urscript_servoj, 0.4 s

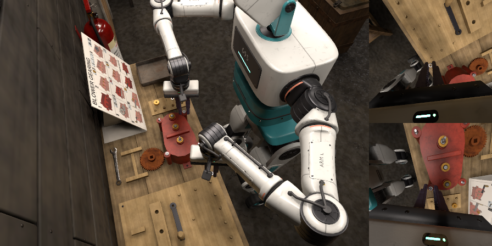R joints 89 26 -94 116 -93 86 -162, 354 -60 918, 0 0 -100, 96 -30 0, 21. L joints 108 63 -109 131 94 -82 136, 338 241 949, 0 0 -100, 94 -35 0, 12. Torso joints 380. Base. Camera 459 559 1824, -8 -52 -85, -96 27 -7
servoj([1.5547, 0.4576, -1.6479, 2.0320, -1.6180, 1.5001, -2.8352]) # right
rq_move(213) # right
servoj([1.8768, 1.0965, -1.8983, 2.2899, 1.6438, -1.4363, 2.3798]) # left
rq_move(231) # left
set_torso([0.380])
set_base([0.000, 0.000, 0.0000])

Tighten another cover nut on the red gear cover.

rq_move(251) # right
rq_move(255) # left
set_base([0.000, 0.000, 0.0001])
